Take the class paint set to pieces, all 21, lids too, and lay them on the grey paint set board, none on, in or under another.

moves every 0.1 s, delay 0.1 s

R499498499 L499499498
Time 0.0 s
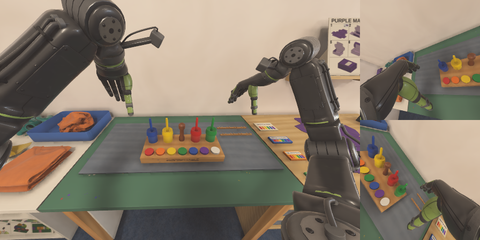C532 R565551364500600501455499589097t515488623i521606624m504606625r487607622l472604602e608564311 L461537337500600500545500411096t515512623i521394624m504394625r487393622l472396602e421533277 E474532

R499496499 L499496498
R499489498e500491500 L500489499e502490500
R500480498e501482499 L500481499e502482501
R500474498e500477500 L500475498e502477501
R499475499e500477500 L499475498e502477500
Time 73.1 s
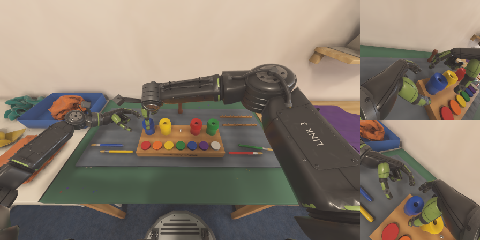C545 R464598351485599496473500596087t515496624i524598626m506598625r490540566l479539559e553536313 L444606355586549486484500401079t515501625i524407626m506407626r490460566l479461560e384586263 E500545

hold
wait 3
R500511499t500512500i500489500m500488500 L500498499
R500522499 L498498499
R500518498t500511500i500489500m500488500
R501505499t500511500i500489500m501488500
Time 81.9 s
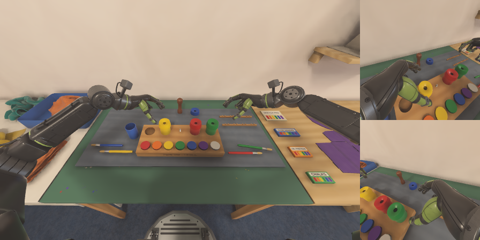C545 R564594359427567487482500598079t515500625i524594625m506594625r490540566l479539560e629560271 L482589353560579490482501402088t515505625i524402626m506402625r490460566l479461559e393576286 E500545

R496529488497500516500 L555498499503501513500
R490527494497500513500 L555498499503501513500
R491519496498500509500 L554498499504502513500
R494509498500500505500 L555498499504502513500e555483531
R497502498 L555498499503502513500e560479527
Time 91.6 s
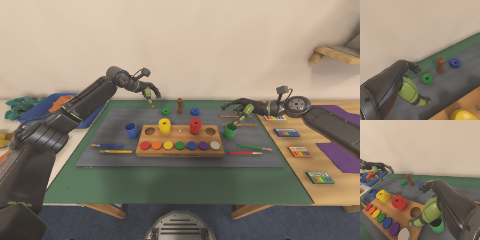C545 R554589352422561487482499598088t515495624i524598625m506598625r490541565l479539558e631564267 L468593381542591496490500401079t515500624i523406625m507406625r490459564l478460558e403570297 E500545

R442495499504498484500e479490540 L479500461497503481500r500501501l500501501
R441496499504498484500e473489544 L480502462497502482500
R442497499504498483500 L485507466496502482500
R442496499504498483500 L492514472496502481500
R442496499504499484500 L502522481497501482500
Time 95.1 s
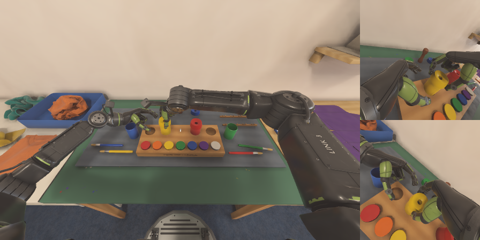C545 R484598351485599496473500596052t515514624i524581625m506582625r490540562l479539556e574550314 L469606355586550486484500401079t515500624i523406625m507406625r490460566l478461559e389590270 E500545

R501485499r500500497l500500498 L525498495e504499507
Rl500501498 L526498495e506501508
Rr500501497l500501498 L523500495e506502507
L519498496
L511499497
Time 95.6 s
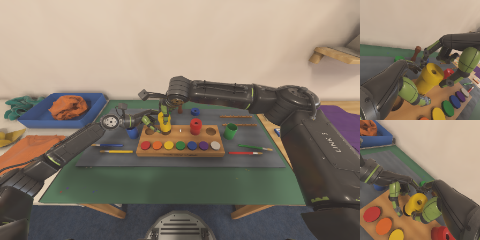C545 R484594351485599496473500596052t515514624i524580625m506581625r490541558l479540552e574549314 L481606353586550486484500401079t515500624i523406625m507406625r490460566l478461559e391590274 E500545

Rm500488498r499501499l500501499
hold
hold
Rt502526495i499486498m499486497r500501499l500501499 Lt500492500i500507500m500507500
Rt502528494i498485498m499485497 Lt500487500i500512500m500512500
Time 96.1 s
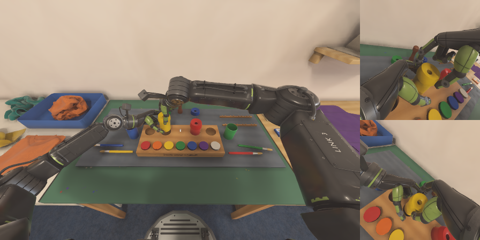C545 R484594351485599496473500596052t515514624i524580625m507581625r490542557l478541551e574549314 L483606352586550486484500401079t515500624i523406625m507406625r490460566l478461559e392590274 E500545

Rt502529494r500501499 Lt500488500i500511500m500512500
Lt500489500i500511500m500512500
Lt500489500i500512500m500512500
Rt502530493 Lt500490500i500512500m500512500
Lt500496500i500501500m500502499
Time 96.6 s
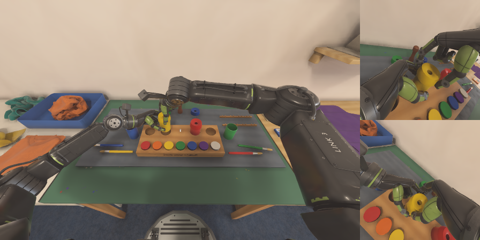C545 R484594351485599496473500596051t516514625i523579625m506580625r490543556l478542551e574549314 L483606353586550486484500401047t515485625i524424626m507423626r490460566l478461559e392590274 E500545

Lt501484497i499504498m499506497r500500498l500499498
Lt502473493i499510497m499511495r500500497l501500497
Lt502472493i499512497m499513496r500500497l501499497
R501497499 Lt503471493i499515497m500517496r500500497l501499498
R501493499 Lr500500497l501499498
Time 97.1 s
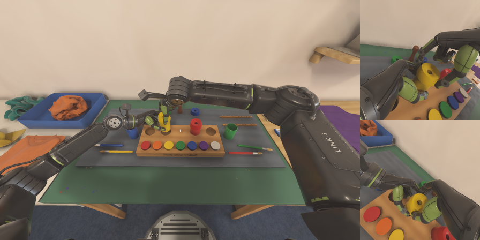C545 R484594351485599496473500596051t516514624i523580625m506580625r490543556l478542551e574549314 L483606352586550486484500401045t515483624i524424625m506423625r490460563l479461557e392590274 E500545

R501486499 Lr500500497l500500498
R502477500 Lt502471493r500500497l500500498
R506473503
R520483513500502500500 Lt501470493m499515496r500499497l500499498
R534493524500503500500 L499498499
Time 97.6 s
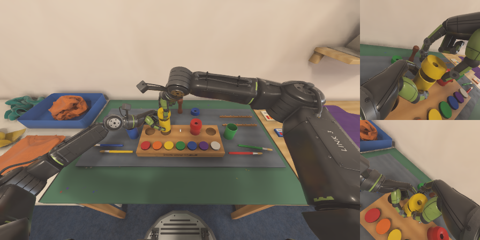C545 R485586352485599496473500596051t515515624i523580626m505581626r490543556l478542551e575545313 L483606352586550486484500401044t516484624i524425625m507424625r490460559l479460553e392590274 E500545

R542501530500503500500e525502493 L489495499
R545505532500503500500 L477491499m499515495r500499499l500499499
R544506531500504500500 L463488499
R543506531500504500500 L454486499
R543506531500504500500 L449486499r499499499
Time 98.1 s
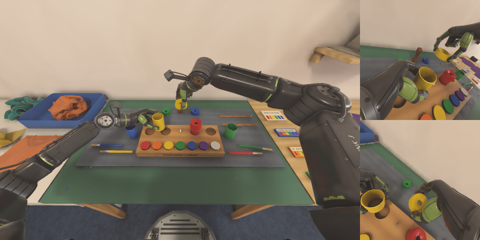C545 R508586369485599497479500598051t515515624i523580626m505581626r490543556l478542551e588547309 L470602352586550486484500401044t516484624i524425625m506424625r490459557l478458551e385586268 E500545

R544507531500503500500 L448489499500500500500
R545507531501503500500e510504496 L448493500500499500500
R545507531501504500500 L448496500
R544509531500504500500 L448498499500499500500
R541514529500504500500t501529494m501485496 L449500499500499500500
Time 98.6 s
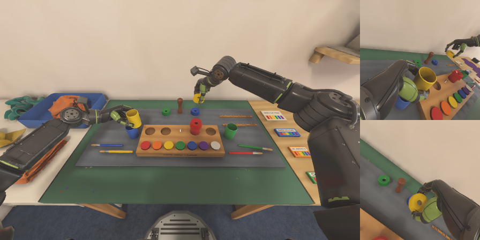C545 R531590387485599498486500599051t515515624i523580626m505581626r490543556l478542551e593551307 L441598352586550488486500401044t516484624i524425625m506424625r490458556l478458551e380582259 E500545

R534526524 L452506499500499500500e496495494
R526539518501502500500 L460514499500499500500t500470493r500499500
R515547510 L476525499
R507550503 L493534499
R502546499e496519499 L500536499
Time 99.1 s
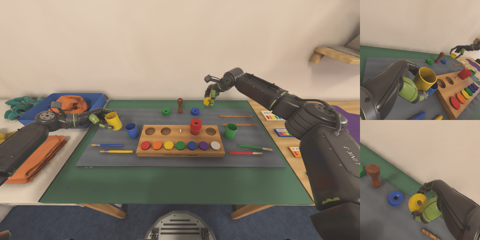C545 R545609398484599498489500599051t515514625i524579626m506580625r490543556l478542551e592562307 L421607351586549489488500401044t514484624i524425625m506424625r490457556l478458551e380584257 E500545

R501537498 L501532499
R500526498 L501524499
R500517498 L501516499
R501507499 Lt503470493i499513498
R501504498 L501501499
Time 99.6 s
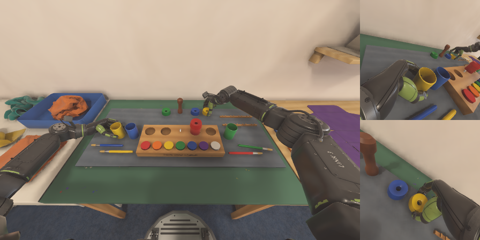C545 R545624399484599499489499599051t515514625i523579626m506580625r490543556l478542551e590567307 L421621351586549489488500401044t514484624i524425625m506424625r490457556l478458551e383589258 E500545

hold
hold
Rt502522496i499490498m500491498 L502499500t501479495i499510498m500511497
R501501498t500506500i500497500m500497500 L502498500t500494499i500503499m500503499
R501492498t500499500i500501500m500501500 Lt500501500i500499500m500499500
R501479499t500497500i500504500m500503500 L500496500t500503500i500496500m500496500
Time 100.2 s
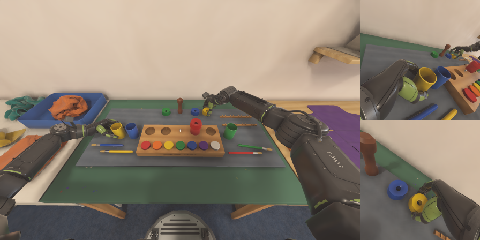C545 R545624399484599499489499599053t515512625i524579625m507580625r490543556l478542551e591567307 L421621352586549489488500401046t515485624i524425625m507424625r490457556l478458551e383589258 E500545

R501462499t500495500i500506500m500505500 L496487499t500505500i500494500m500495500
R501452498t500485499i500516500m500516500r500497503l500499501 L492475499t500516500i500482500m500482500r500502504l500500503
R501448493499500502500t500488499i500512500m500511500r500498506l501498505 L491462500t500518500i500481500m499481500r500501504l501502505
R503450487499500506500t500494500i500506500m500506500r500499504l500498504e515479494 L494453500t500512500m499487500r500502507l501503504e490478500
R505461477499499511500r500500506l501499506e526487487 L502448500500500501500l501502504
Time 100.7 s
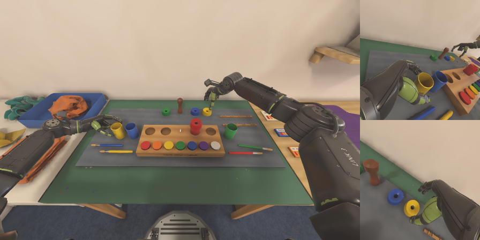C545 R545602396482598498489500599081t515499624i524594626m507594625r490540560l478540554e596557306 L418609352586549489488500401084t515503625i524404625m506404626r490459560l479459555e380582258 E500545

R506473467498498515500e534497479 L513449499501500503500m500499500r500501505l500501503
R507486462497497518500r500500504l501499504 L529460498502501507500r500500502
R507493461497497518500l500500502 L543473498502501510500r500500502l500500502
R506497462497498518500l500500501 L552485499502502511500
R505499462497498519500r500500501 L555494499503502512500
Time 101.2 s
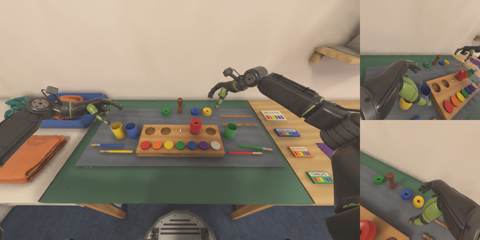C545 R547592379456589493486500599080t515499625i524594626m507594625r490540565l479539559e615559292 L431589352580559489487500401088t515505625i524402625m506402626r490460566l478461559e377574260 E500545

R504501462497498519500 L555498499503502513500
R504502463497498518500 L555497498503501513500
R501507467497498518500 L555497498503501513500
R496514473497498518500 L555498499503502513500
R491523482497499517500e505518485 L555498500503502513500e526498539
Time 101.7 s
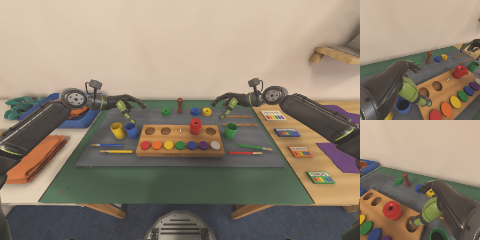C545 R547594360429569487482500598080t515499625i524594626m507594625r490540566l479539559e626567276 L460588353563577490483501401088t515505625i524402625m506402626r490460566l479461560e385575276 E500545

R488528489498499516500e499521492 L555498499503502513500
R489525494498500513500 L554498499504501513500
R491518496498500509500 L554498499504501513500
R494509497 L555498498503502513500
L555498498503502514500
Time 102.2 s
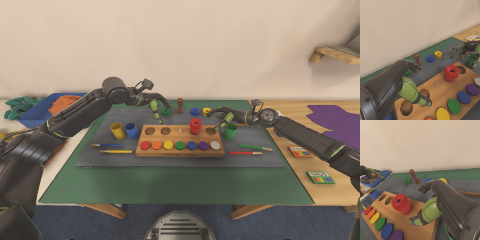C545 R541605355415550483481500598080t515499625i524594626m507594625r490540566l479539559e624576273 L490588353542591493479501402088t515505625i524402625m506402626r490460566l479461560e405573297 E500545

R500499499 L555498499503502514500
L553500499503502513500
L547509499503501511500e550489519
L537518498503501509500e540496511
L521522498e523504504
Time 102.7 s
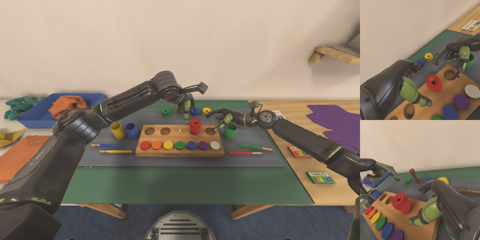C545 R541605355415550483481500598080t515499625i524594626m507594625r490540566l479539559e624576273 L517591353518598496476500403088t515505625i524402625m506402626r490460566l479461560e432567311 E500545

L508520498
L500512499500500500500
hold
hold
hold
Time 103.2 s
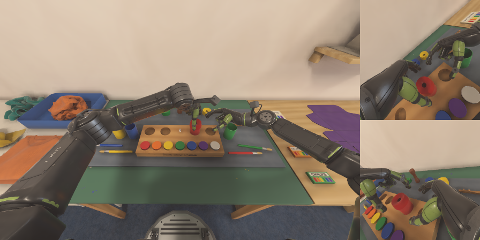C545 R541605355415550483481500598080t515499625i524594626m507594625r490540566l479539559e624576273 L521599353515599496476500403088t515505625i524402625m506402626r490460566l479461560e434569310 E500545

hold
hold
R498499499 L498499499
R496498499 L497498499
hold
hold
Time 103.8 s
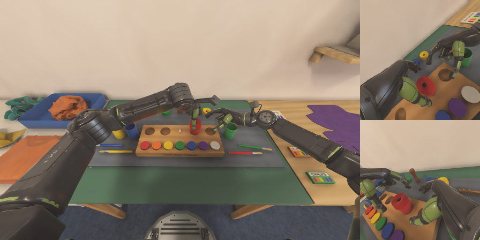C545 R540605355415550483481500598080t515499625i524594626m507594625r490540566l479539559e624576274 L520599353516599496476500403088t515505625i524402625m506402626r490460566l479461560e434569310 E500545

hold
R498498498 L498512498t500492500i500509500m500508500
R496496498 L498522496t500489500i500513500m500512500
L498517497t500490500i500512500m500512500
Lt500490500i500513500m500512500
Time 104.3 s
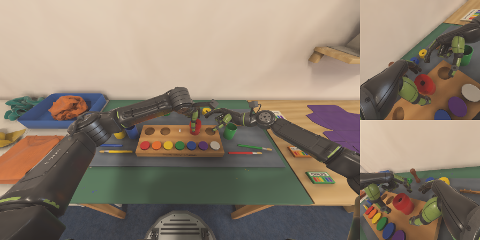C545 R539605355415550483481500598080t515499625i524594626m507594625r490540566l479539559e624576274 L520605352515599496476500403069t515496625i524413625m506411626r490460566l479461560e433573309 E500545

Lt500490500i500511500m500512500
L499499499t500491500i500505500m500505500
Lt500502500i499501500
R498499499 L499497498t500493500i499504500m500504499r500500499l500500499
R491499498 L499487499t501484498i499509499m500509498r500500497l501500497
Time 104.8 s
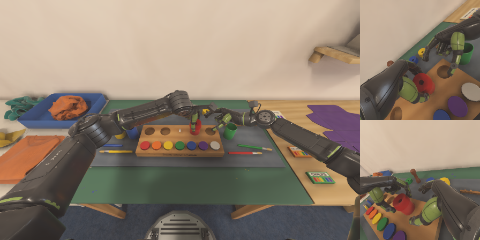C545 R539605355415550483481500598080t515499625i524594626m507594625r490540566l479539559e624576274 L520605353516599496476500403055t515490625i524420625m506421626r490460566l479461560e433573309 E500545

R483498496 L499476499t501477496i499512498m500511497
R478498495 L499472499r500500497l501499497
R477499495 L499476499t502476496i499515498m500513497r500500497l501500497
R475499495 L499486499r500500497l500500498
R474498494 L499494500r500500497l500500498
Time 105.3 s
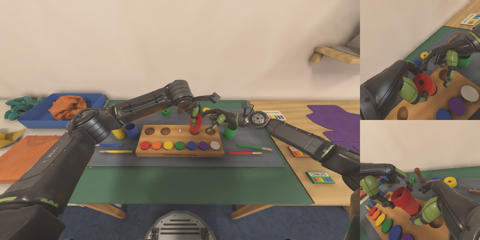C545 R531605353415550483481500598080t515499625i524594626m507594625r490540566l479539559e622576277 L520595352516599496476500403051t515489624i524422625m506422625r490460562l479460556e434568311 E500545

R476498495 Li498514498r500499497l500500498
R481499496
R489499497e497496506 Lr500499498l500499498
Re499497503
hold
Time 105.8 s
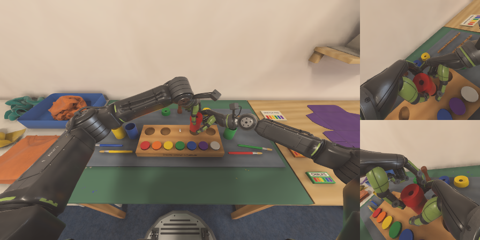C545 R521605351415550483481500598080t515499625i524594626m507594625r490540566l479539559e620574281 L520594353516599496476500403051t515489624i524422626m506423625r490459558l479460553e434567311 E500545

Lr500499499l500499499
Ri500501500m500499500
Rt500510500i500490500m500488500 Lt503471495i498516497m500514496
Lt503470494r499499499
Rt500510500i500491500m500488500
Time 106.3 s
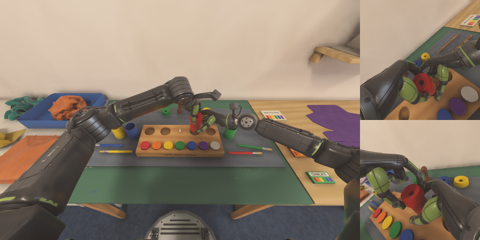C545 R521604351415550483481500598064t515507625i524586626m507584625r490540566l479539559e620574281 L520594353516599496476500403051t515489624i524422626m506423625r490458556l478459551e434567311 E500545

Rt500509500i500490500m500488500
Rt500509500i500489500m500488500 Lt503470494i498517497
Rt500509499i500488499m500492500
Rt500503499i500498499m500497499
Rt501514498i499495499m499492497r500500497l500500498
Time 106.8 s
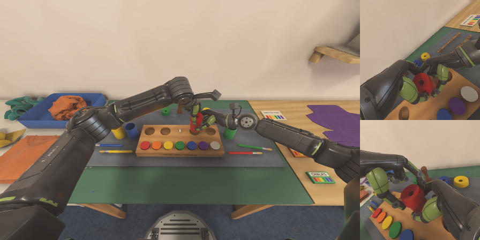C545 R521604351415550483481500598047t515513625i524575626m507575626r490540566l479539559e620574281 L520594353516599496476500403051t516489624i524422626m506423625r490458556l478459551e434567311 E500545

Rt502525495i498490498m499487495
Rt502528494i498488497m499486495r500500497l501500497
Rt503530493i499485497m500483495r500500497 L499495499
Rr500500497l501501498 L499490499
Rt502529493r500500497l501501498 L498482499
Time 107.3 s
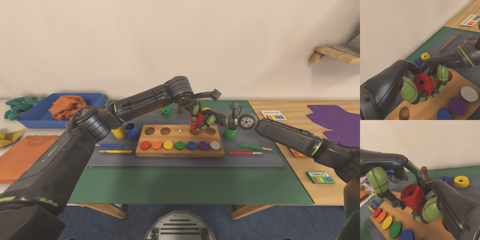C545 R521604351415550483481500598045t516515624i524574625m506575625r490540562l479539556e620574281 L520593353515599496476500403051t515489624i524422626m506423625r490458556l478459551e434567311 E500545

R499501498500500500500i498487497r500500497l500500498 L498474500
R499499499t500530493l500500498 L488477508500499500500e494485501
Rr500501497l500500498 L473487519500498500500
R506497500 L460497527500497500500
R516494499l500501498 L456503531500496500500
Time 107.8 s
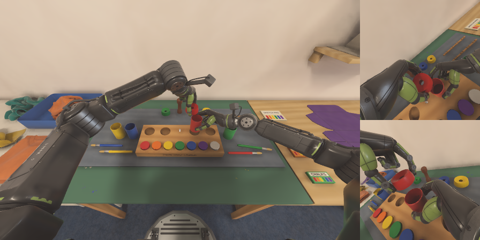C545 R522604351415550483481500598044t515515624i524573625m507574625r490541557l479540553e620574281 L510584360516599496478500402051t516489624i524422626m506423625r490458556l478459551e428562310 E500545

R530489499 L456506531500496500500
R542485499r499501499 L457506531500497500500
R550486499 L457506531501497500500
R552488499500500500500 L456506531501496500500
R552491499500501500500r500502499l500501500e512491480 L456506531500496500500e487498495
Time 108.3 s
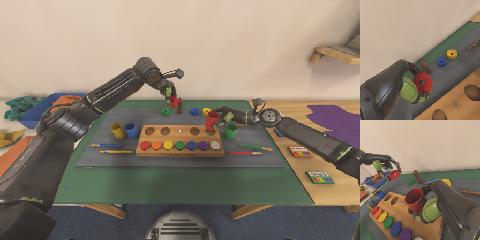C545 R542599351415550484481500598044t515515624i524573625m507574625r490542556l478541551e626573272 L489587375516599497484500401051t516488624i524422626m506423625r490458556l478459551e419564307 E500545

R552494499 L456506532500496500500
R552496499500501500500 L456507532501496500500
R552499499500501500500 L457510531501496500500
R550503499500501500500 L462520527501497500500
R546510499500501500500 L469532521501498500500
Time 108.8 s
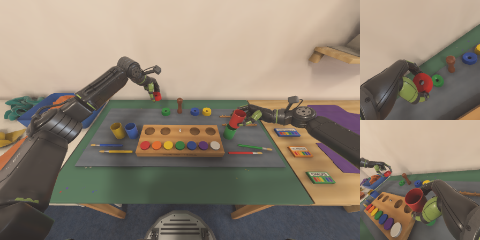C545 R571597352415550486483500599044t515515624i524573625m507574625r490543556l478542551e631569261 L465592393516599498491500400051t516488624i524422626m506423625r490458556l478459551e415563305 E500545

R532520499 L479543514501498500500
R514531498 L490549506
R502536498e495512505 L497548501
R499535499e494513506 L499542499
R499528499e493517504 L500532498
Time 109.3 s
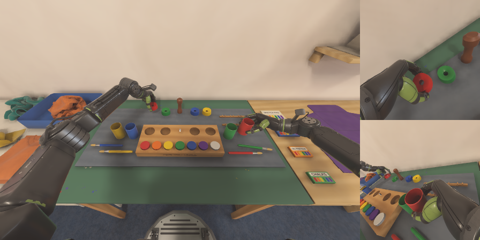C545 R582613352414550486484499599044t515515624i524573625m507574625r490543556l478542551e630575261 L458619398516599499493500400051t516488624i524422626m506423625r490458556l478459551e417575303 E500545

R499521498e493517502 L500522498500500500500
R499511499500501499500 L500511499
R499503499
R499500499 L499503498
hold
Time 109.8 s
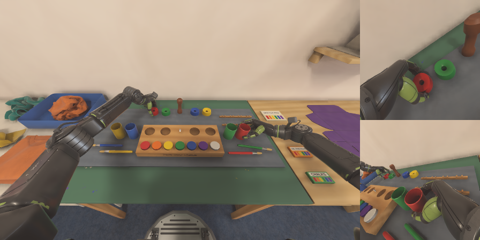C545 R582620352415550487485500599044t515515624i524573625m507574625r490543556l478542551e628579262 L458625398516599500493501400050t516489624i524423626m506424625r490458556l478459551e418578303 E500545

Rt501529494i499488498m499485496 Lt501471495i499516497m499512497
Rt500514498i499494499m500493498 L499502498t501486499i499507499m500506499
R499498499t500499500i500501500m501500500 Lt500501500i499500500m501500500
Rt500498500i500502500m500502500 L499494498t500502500i500497500m500498500
Rt500496500i500504500m500504500 L499482498t500503500i500495500m500495501
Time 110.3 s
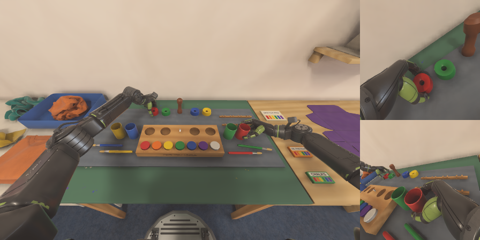C545 R582620352415550487485500599048t515512625i524575625m507576625r490543556l478542551e628579262 L458625398516599499493500400055t516492625i524421626m506423625r490458556l478459551e418578303 E500545

R503491500t500491500i500513500m500512500r500498502l500499502 L499466499t500508500i500487500m500487501r500501502l500501501e496484504
R508480500t500489500i500514500m500514500r500499504l500499503 L499454499t500507500i500490500m500488500r500501504l500501503e495476505
R508467500t500494500m500510500r500498507l501498505 L499450491500501501500t499503500m500493500r501503505l501503504
R504456500l501499503 L500453480500502501500t499499500r500501506l501501505
R489456496501498495500t500501500m499500500r500500503 L500467466500503502500
